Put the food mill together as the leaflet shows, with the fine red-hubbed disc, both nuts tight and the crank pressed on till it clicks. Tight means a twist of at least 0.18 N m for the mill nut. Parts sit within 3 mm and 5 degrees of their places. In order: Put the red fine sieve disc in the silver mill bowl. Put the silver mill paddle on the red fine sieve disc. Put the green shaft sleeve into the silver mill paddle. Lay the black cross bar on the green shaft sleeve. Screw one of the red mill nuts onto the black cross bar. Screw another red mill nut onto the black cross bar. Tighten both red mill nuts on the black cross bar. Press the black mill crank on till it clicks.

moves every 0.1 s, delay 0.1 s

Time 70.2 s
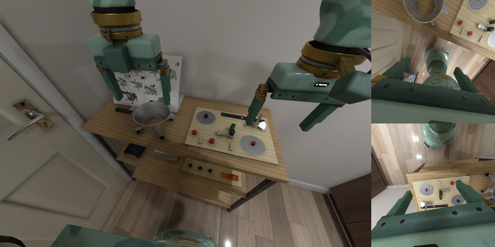C546 R551549300500600500401500514110e614502266 L473542316500600501599500486110e403497298

hold
B501501501
B504502502
B508505504
R500500501 L500500501 B512508507
R499500501 L499500501 B516510510
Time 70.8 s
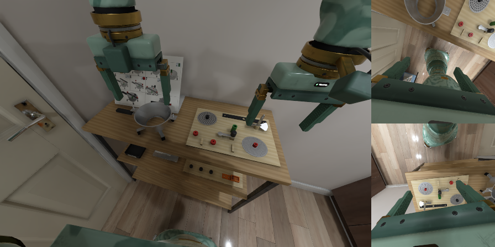C546 R551549300500600500401500514110e614502265 L473542316500600501599501486110e403497298

B519512512
B522514513
B524516514
B525517515
B526517516
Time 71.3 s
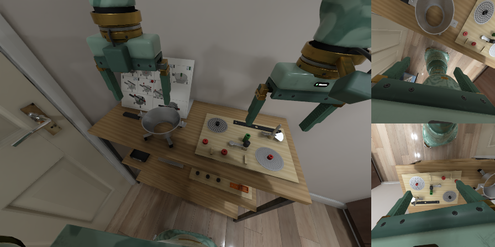C546 R551549300500600500401500514110e614502264 L473542316500600501599500486110e404497297

B527517516
B527517516
B526517515
B525516515
B522514513
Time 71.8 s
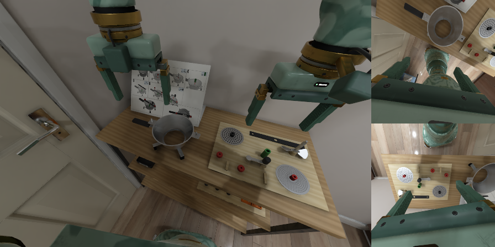C547 R551549300500600500401500514110e614502264 L473542316500600500599500486110e404497297

B519512511
B516510509
B513508508
B508506505
B504503503
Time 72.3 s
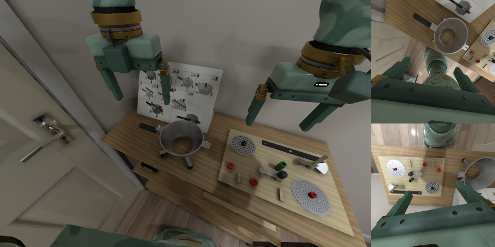C547 R551549300500600500401500514110e614502265 L473542316500600500599500486110e403497297

hold
hold
hold
hold
hold
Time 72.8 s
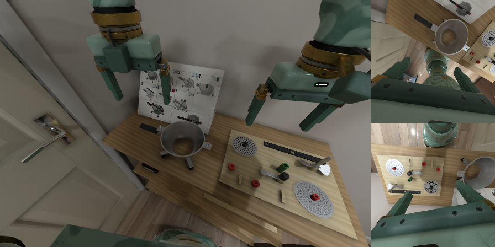C547 R551549300500600500401500514110e614502266 L473542316500600501599500486110e403497298

hold
R504503498500503500460 L496502504500500500460
R509508496500506500460 L490505510500500500460
R516516493500510500460 L482509519500500500460
R523521490500514500471 L476512526500500500472
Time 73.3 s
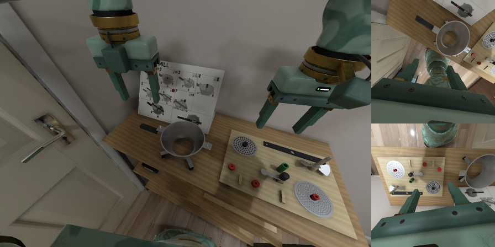C547 R553552299500600500402500520070e615503265 L470543319500600500599500486070e401498298

R527525489500517500500 L471515531
R528526488500518500500 L469516533
R529526488500518500500 L468517534
R529526488500518499500 L468516535501500500500
R529527488499518499500 L468516535
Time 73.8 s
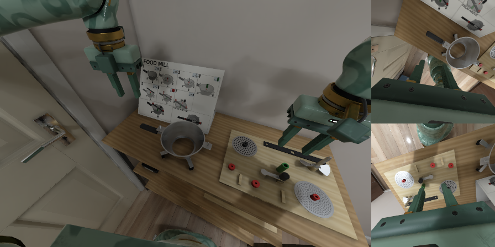C547 R567565294499600501413499549042e626514254 L454552335500600500599500486042e394508298

R528527488500518500500 L468516534
R529527488500518500500 L469516533
R529526488500518499500 L472514530501500500500
R529526488500518499500 L479510523
R529526488500518499500 L486506515
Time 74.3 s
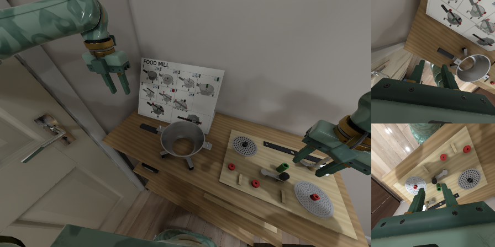C547 R582580288500600500433500574042e634525239 L438560352500600500599500486042e390517299

R529527488500518500500 L494503507
R529527487500518500500
R529526487500518499500
R528526488500517499500
R527526489500517499500
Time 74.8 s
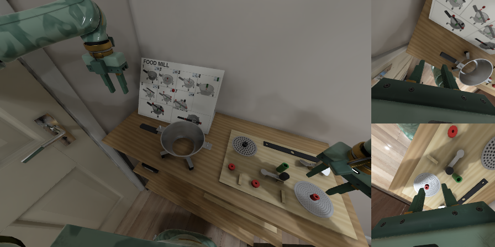C546 R597594282500600500461500592042e636535222 L436562355500600500599500486042e390519299

R525524489500516500500
R520517491500512500500
R513511494500508499500
R506506497500504499500
hold
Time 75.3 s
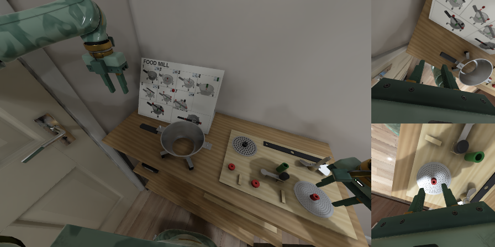C546 R607604278500600500482500598042e635538212 L436562355500600500599500486042e390519299

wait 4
R500499500
hold
R499499501
hold
R500499500
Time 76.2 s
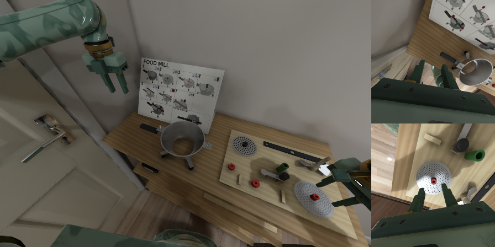C546 R607604278500600500482500598042e636538212 L436562355500600500599500486042e390519299

hold
R500500499
R498506500
R496512501
R496520501
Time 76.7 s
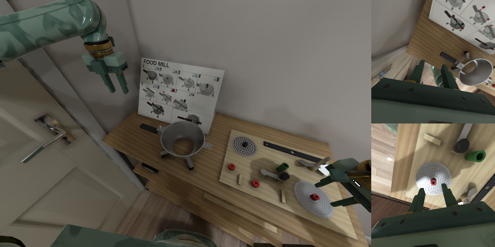C546 R607605278500600500483500598042e636538213 L436562355500600500599500486042e390519299

R497526500
R498522500
R499513499
R500505499
hold
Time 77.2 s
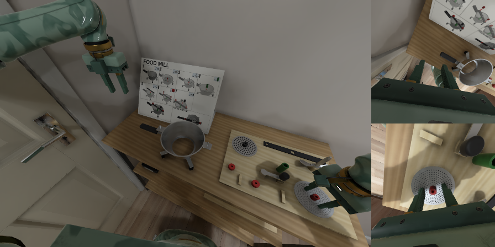C547 R606615278500600500482500598042e636538217 L436562355500600500599500486042e390519299

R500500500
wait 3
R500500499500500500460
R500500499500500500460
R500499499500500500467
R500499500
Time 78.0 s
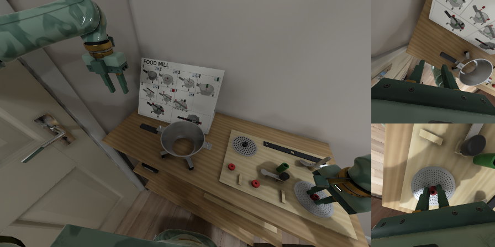C546 R606615278500600500483500598017e636538217 L436562355500600500599500486042e390519299

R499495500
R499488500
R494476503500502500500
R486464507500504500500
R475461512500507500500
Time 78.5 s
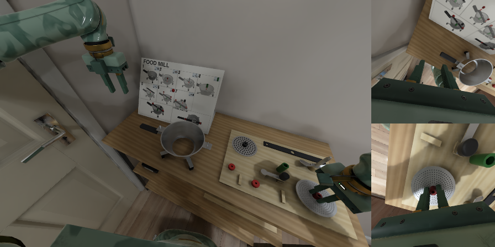C546 R605610279500600500484500599018e636538216 L436562355500600500599500486042e390519299

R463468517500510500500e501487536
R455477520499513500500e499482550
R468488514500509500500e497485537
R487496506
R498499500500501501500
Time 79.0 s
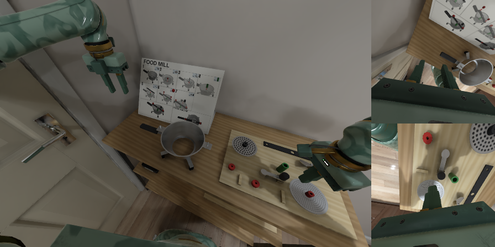C547 R589596286501600500500500600000e636532232 L436562355500600500599500486042e390519299

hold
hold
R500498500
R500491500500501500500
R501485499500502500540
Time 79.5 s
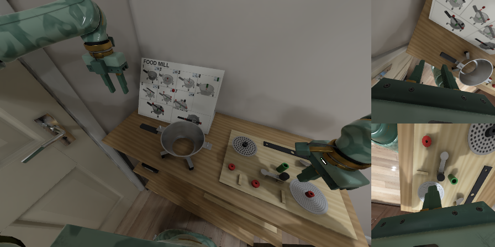C547 R588596286500600500501500600000e635531233 L436562355500600500599500486042e390519299

R505487497500508500540
R509493496500514500540
R511502495500518500514
R512509495500519499500
R512512494500519499500
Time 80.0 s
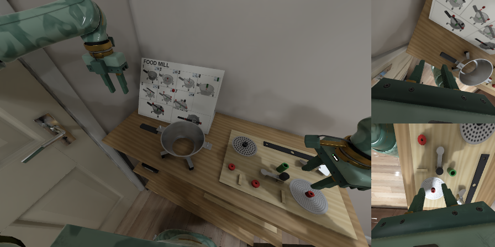C546 R591591285500600500518500598042e636532229 L436562355500600500599500486042e390519299

R512512494500518500500
R512512494500518500500
R512512495500519500500
R511512495500519499500
R511512495500519499500
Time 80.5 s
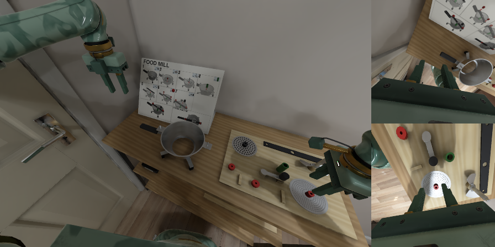C546 R597598283500600500551501586042e636535223 L436562355500600500599500486042e390519299

R511512494500518500500
R511511495501517500500
R509508496501513500500
R505505497500509500500
R502502499
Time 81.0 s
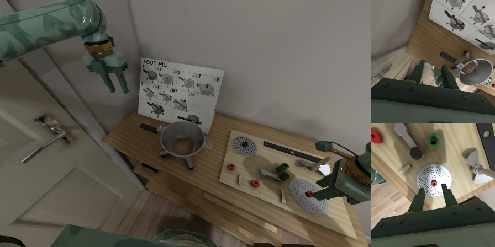C546 R603604280500600500574500567042e636537217 L436562355500600500599500486042e390519299

R501501499
hold
hold
hold
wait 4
R499505499
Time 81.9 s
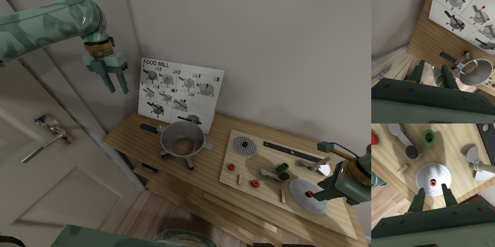C546 R604605280500600500577500564042e636537217 L436562355500600500599500486042e390519299

R499512500500500499500
R500519501
R500522501
R500519500
R500513499
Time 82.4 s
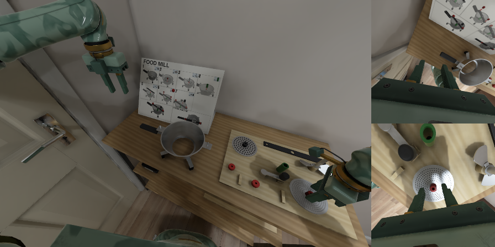C547 R603613280501600499577500564042e636538219 L436562355500600500599500486042e390519299

hold
hold
hold
R500500500500500500460
R500500500500500500460
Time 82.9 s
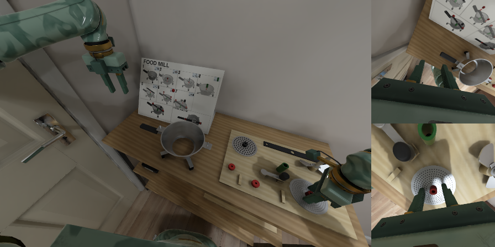C546 R603615280500600500577500564036e636538220 L436562355500600500599500486042e390519299

R500500500500500500479
hold
R500495500
R499488500
R496476501
R491463503500501500500
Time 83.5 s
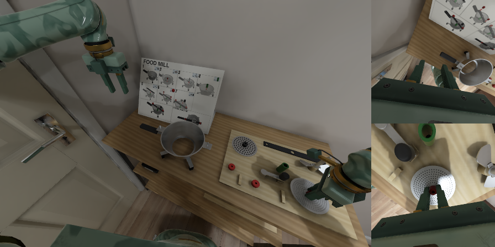C547 R603613280500600500577500564017e636538220 L436562355500600500599500486042e390519299

R480459509500502500500
R466467515500503500500e500486534
R456477520500504500500e497482548
R452483521500505500500e492480555
R450486521500505501500
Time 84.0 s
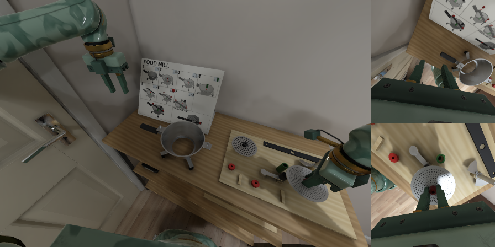C546 R591597286501600500579499561017e636533231 L436562355500600500599501486042e390519299

R449486522500504501500
R449486522501504501500
R449487521501505501500
R449487521501505501500
R449487521500504501500
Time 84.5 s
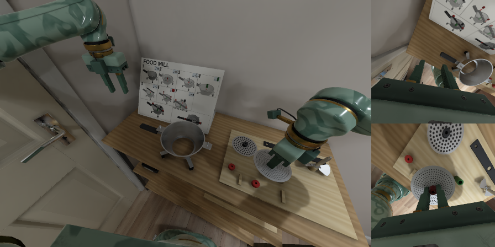C547 R565589297501600500584499554017e626525260 L436561355499600500599501486042e390519299

R449487522500504501500
R449488522500505501500
R449490521501505501500
R449493521501505501500e457496532
R449495522501505501500e454496529
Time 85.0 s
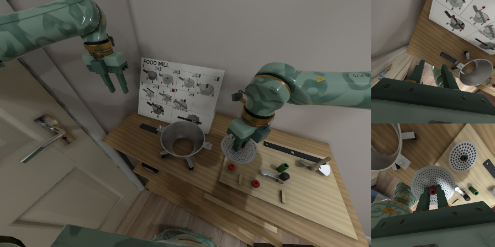C547 R539583308501600499588499547017e606521283 L436561355499600500599501486042e390519299

R448498522501505501500
R448500522501504501500
R448500523501504501500
R450501522501505501500
R452505521501505501500
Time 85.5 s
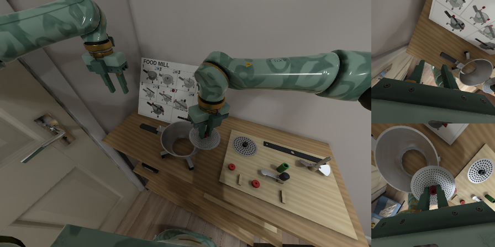C547 R513582320501600500592500539017e580521296 L436562355499600500599501486042e390519299

R460508517501504501500
R473511512
R486509506
R495504503
hold
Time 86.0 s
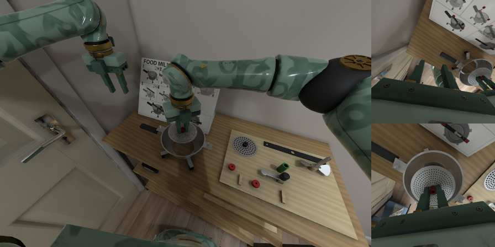C547 R496586327500600500594500534017e562524300 L436562355500600500599500486042e390519299

R500500500
hold
hold
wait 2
R500505499
R501513499
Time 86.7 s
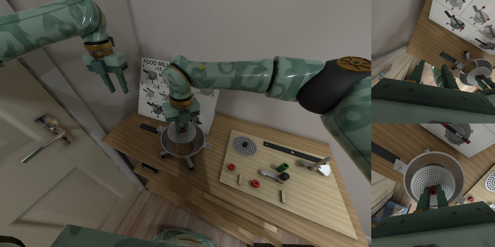C547 R495586328500600500594500534017e561525300 L436562355500600500599500486042e390519299

R502527498
R503536497500501499500
R502539496
R501535497500500500500
R501525498
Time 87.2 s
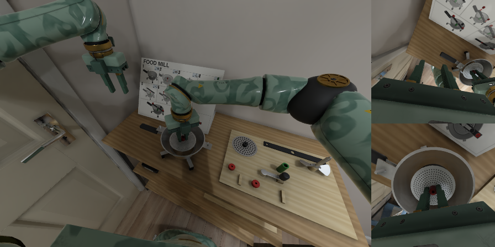C547 R496601327501600500594499534017e561533300 L436562355500600500599500486042e390519299

R501515499500500500500
R501509499
R500507499
R500504500
hold
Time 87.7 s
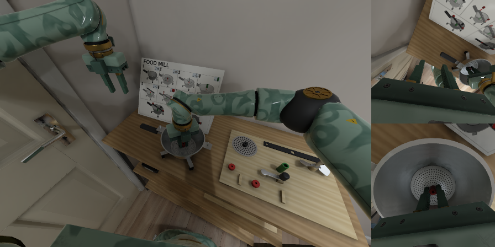C547 R496610327501600500594500534017e561539301 L436562355500600500599500486042e390519299

hold
R500500499500500500525
hold
hold
hold
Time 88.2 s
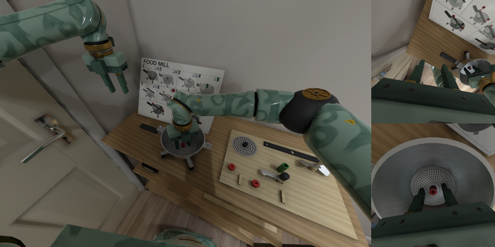C547 R496610326500600499594500534042e561539300 L436562355500600500599500486042e390519299

R500495500
R500487500
R500473500
R500459500
R506450499500501500496
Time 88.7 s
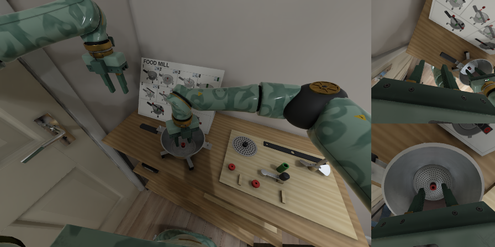C547 R496602327500600499594500534042e561535300 L436562355500600500599500486042e390519299

R515450497
R529462494500501500500
R544479492499502500500
R554493490
R558499489499502499500
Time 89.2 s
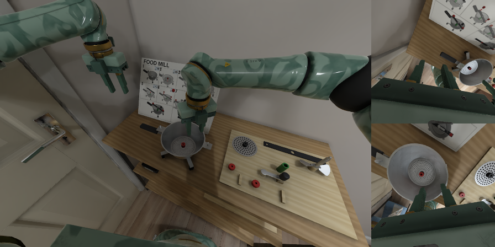C546 R510584324500600500595500532038e574522298 L436562355500600500599500486042e390519299

R558500489500502499500
R558500489500502499500
R558500489499502500500
R558501489499502500500
R558501489499502499500
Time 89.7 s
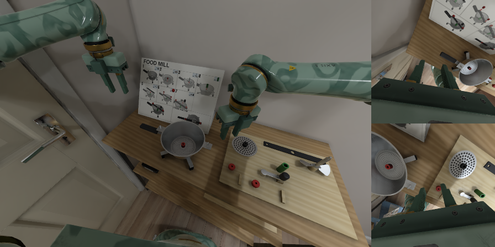C547 R540584319500600500596500529038e600521286 L436562355500600500599500486042e390519299

R558501489500502499500
R558501489500502499500
R558501489499502499500
R558502489499502499500
R558501490500502500500
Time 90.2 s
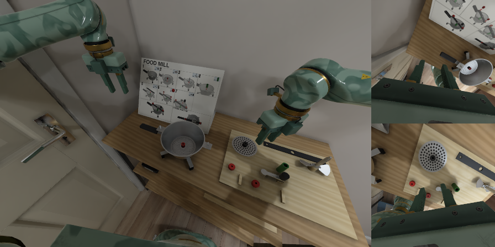C546 R569584313500600500597500525038e620522267 L436562355500600500599500486042e390519299

R558501489500502499500
R558501488499502499500
R558501489499502499500
R559502489500502499500
R558502489500502499500
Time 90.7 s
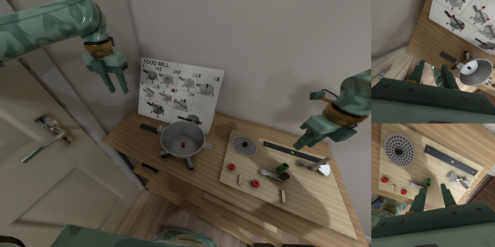C547 R598584308500600500598500522038e632525247 L436562355500600500599500486042e390519299

R556501489499502499500
R548501490
R535501493500501499500
R521501496500501499500
R509500498
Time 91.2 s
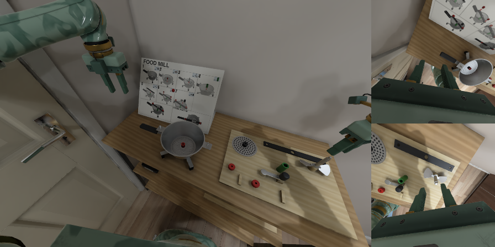C546 R621585304500600500598500520038e635529234 L436562355500600500599500486042e390519299

hold
hold
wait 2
R500508499
R500517499
R500529499
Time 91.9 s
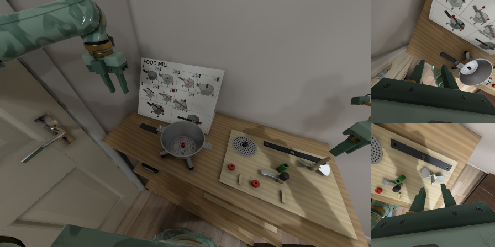C546 R623586304500600500598500519038e635529233 L436562355500600500599500486042e390519299

R500534499
R500529499
R499518499
R499508500
hold
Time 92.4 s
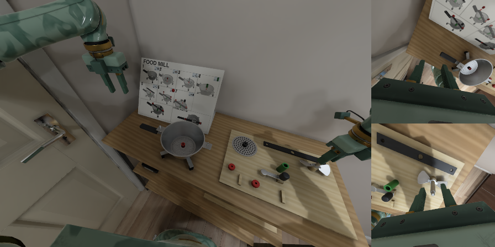C547 R623600304500600500598500519038e635533234 L436562355500600500599500486042e390519299

hold
hold
R500499499500500500462
hold
hold
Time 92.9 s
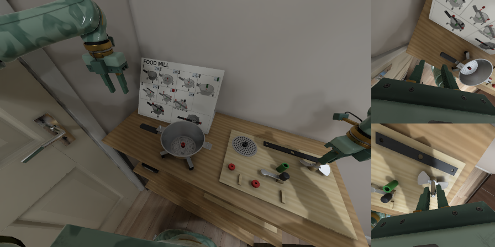C547 R623601304500600500598500519011e635533234 L436562355500600500599500486042e390519299

hold
R500495500
R499488500
R492477502
R481467503
R467468505e498487511
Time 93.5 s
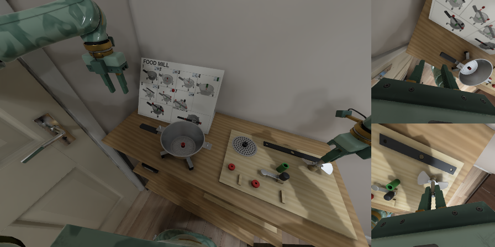C546 R621596304500600500598500519010e635532234 L436561355500600500599501486042e390519299

R455476508e496485520
R448484509e493487525
R446487508500500501500e491488528
R447487509
R446487509
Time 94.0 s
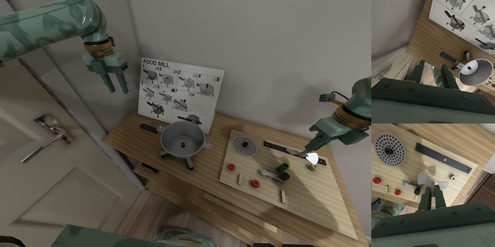C547 R599584308501600500598499519010e632525244 L436562355500600500599501486042e390519299

R446488508
R446487508500501501500
R446487508
R445487509
R445487509
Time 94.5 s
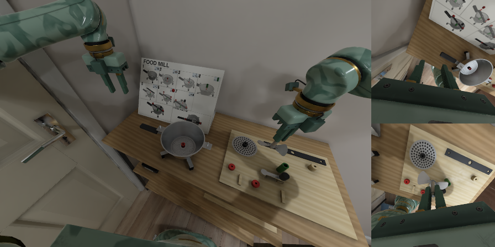C547 R572578312501600500598499518010e623520262 L436562355499600500599501486042e390519299

R446488509
R446488509
R446489508
R445491508
R445494509
